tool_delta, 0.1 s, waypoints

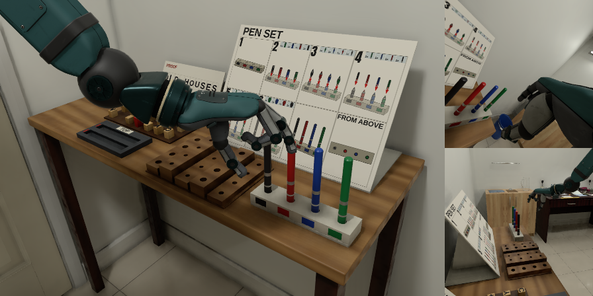R 42 277 466, 46 89 -2, 89 -46 -5, 44, tips 15 7 125, 15 87 126, 7 44 74. Camera 1257, -3 48 87, 100 7 0

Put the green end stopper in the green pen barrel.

R491471497486499501528t500481498i500519498m500500500
